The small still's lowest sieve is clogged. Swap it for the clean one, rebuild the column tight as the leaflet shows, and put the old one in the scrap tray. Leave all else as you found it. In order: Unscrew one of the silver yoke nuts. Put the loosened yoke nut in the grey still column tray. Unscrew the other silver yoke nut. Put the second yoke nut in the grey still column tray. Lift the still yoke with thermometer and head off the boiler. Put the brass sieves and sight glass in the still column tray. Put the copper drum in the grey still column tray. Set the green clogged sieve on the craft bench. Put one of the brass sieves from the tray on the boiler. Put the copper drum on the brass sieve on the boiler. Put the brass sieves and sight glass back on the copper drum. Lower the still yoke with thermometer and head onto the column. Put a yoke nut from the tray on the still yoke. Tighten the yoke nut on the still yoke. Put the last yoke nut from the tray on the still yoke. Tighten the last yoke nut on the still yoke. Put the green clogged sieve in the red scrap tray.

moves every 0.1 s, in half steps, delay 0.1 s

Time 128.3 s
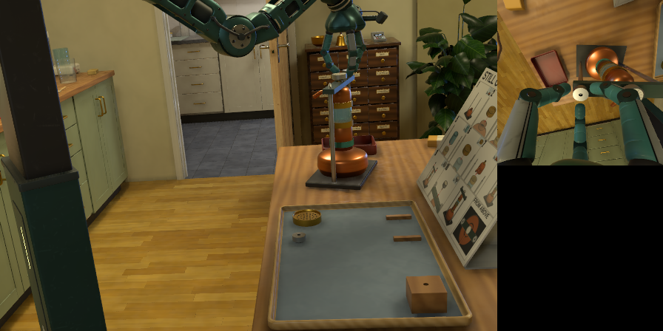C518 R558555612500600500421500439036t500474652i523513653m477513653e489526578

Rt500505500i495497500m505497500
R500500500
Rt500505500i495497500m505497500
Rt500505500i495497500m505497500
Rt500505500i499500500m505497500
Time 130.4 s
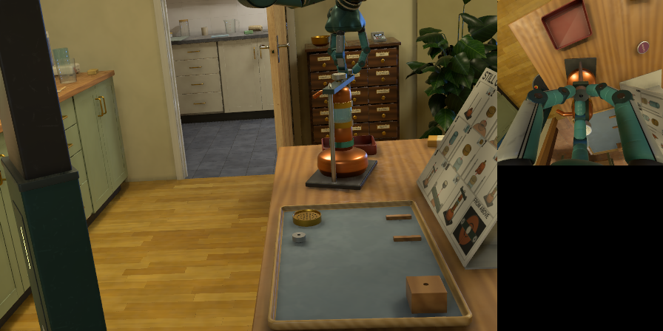C518 R558555612500600500563500422020t500483652i517510653m486508652e507494578

R499498506
R499500506500498500500
hold
hold
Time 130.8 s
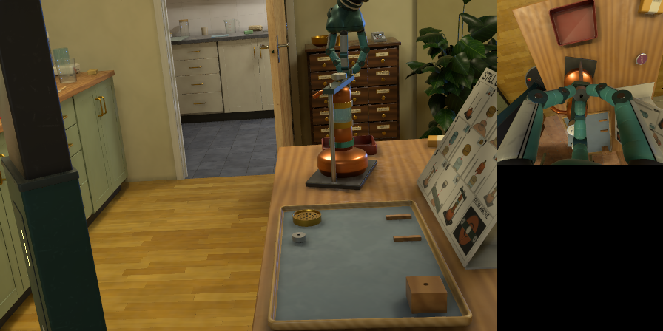C518 R558555612500600501569501428019t500483652i517510653m485508652e508490578

Rt500510495i485491492m515492492
Rt500504498i493496497m506497497
Rt500499500i501500500m499500500
Rt500499500
Rt500498500i501501500m499501500
R500500504498500499500t500497500i502501500m500500499
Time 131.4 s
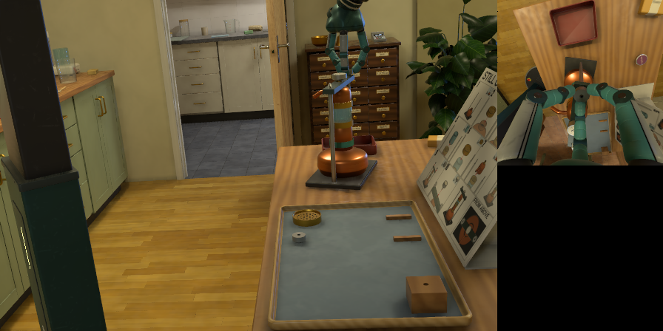C518 R558555612500600501569501428024t500482652i519511653m482510653e508489578

Rt500495500i504502500m498501499
R500500500t500495500i504502499m496503498
Rt500496500i502501499
hold
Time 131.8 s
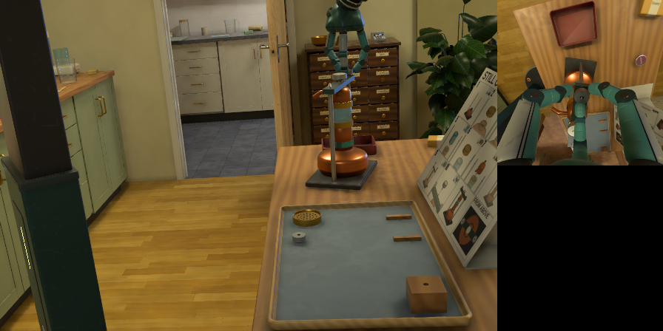C518 R558555613500600500570500428032t500476652i522513653m479512652e508489579

R501502498500502500500m499501501
R501502498500512500500t500499500m500500501
R500500500500526500500
R500500500500544500500
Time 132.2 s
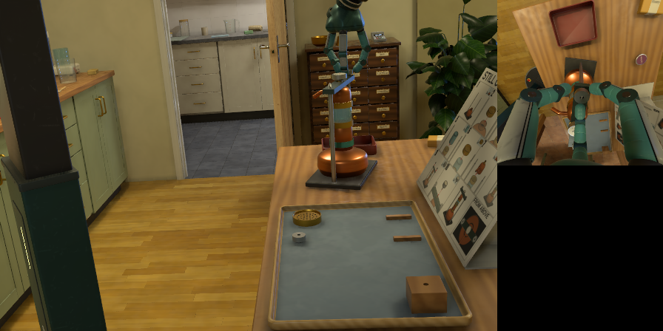C518 R558555613500600500565500424035t500474652i522513652m477513652e506496578

R500500500500566500500
R500502500500584500500
R498500499500592500500
R498498499500594500500
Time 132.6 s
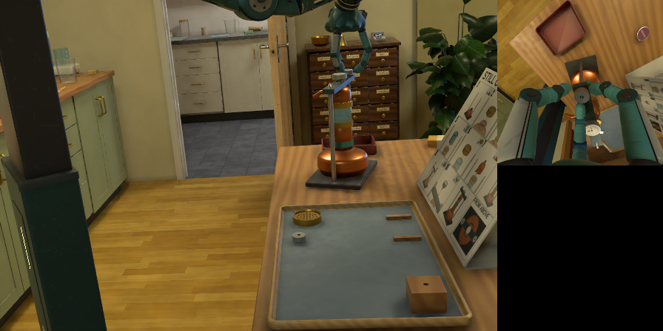C518 R558555613500600500513500401035t500474652i522513652m477513652e499513575

R500500500500592500500
R501500503500592500500
R499500502500594500500
R499500502500586500500
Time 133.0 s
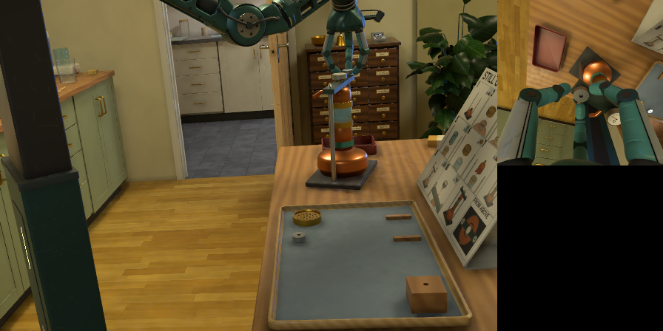C518 R558555613500600500456500410035t500474652i522513652m477513652e492523576

R500500500500568500500
R502498501498546499500
R500500500498524499500
R500500500
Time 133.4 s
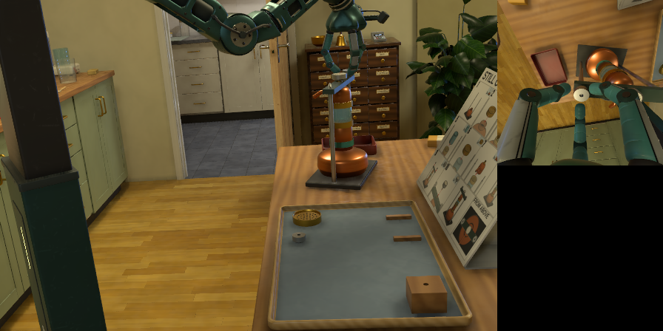C518 R558555613500600500421500439035t500474652i522513652m477513652e490525578

hold
hold
Rt500504500i497498500m504498500
Ri496498500
Rt500504500m504498500
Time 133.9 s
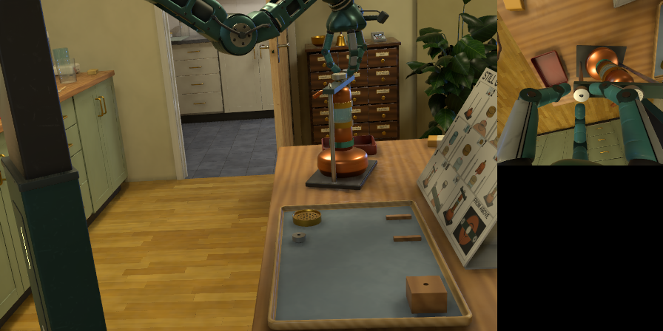C518 R558555613500600500421500439032t500476652i521512652m479512652e490525578

Rt500504500i496498500m504497500
Rt500504500i501500500m504498500
Rt500504500m504497500
Rt500504500i501500500m502499500
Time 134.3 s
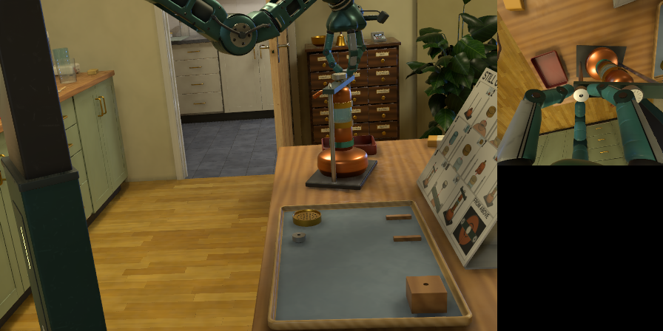C518 R558555612500600500421500439024t500481652i520511653m483510653e490525578

Rt500501499i497499499m502499498
Rt500504498i492496497m507496496
Rt500506497i490495496m509495495
R500500500500494500500t500507497i490494496m510494495
R500500500501480498500t500508496i489494495m512493494
R500500500500464500500
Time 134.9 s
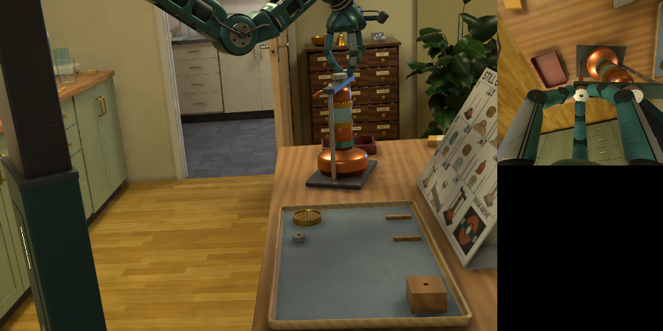C518 R558555613500600500423500436021t500483652i518510652m485509652e490525578

R500500500500446500500m511493495
R500500500500432500500
R500500500502426501500
R500500500502426501500t500509496i488493494m512492493
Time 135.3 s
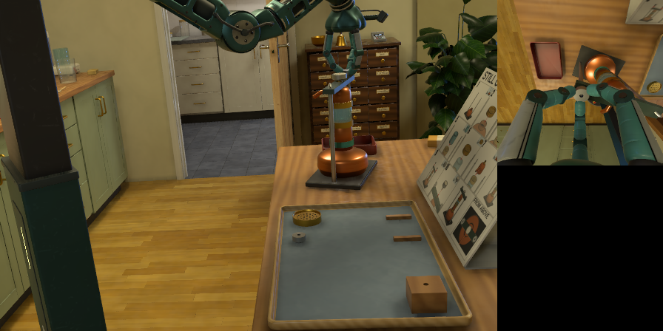C518 R558555612501600500455500411020t500483651i518510652m485509652e493522575

R502500501502428501500t500508497m511493494
R501500503500428500500m511493494
R501500503500426500500t500509496i487493494m513492493
R501500503500426500500t500510495i486492493m515491492
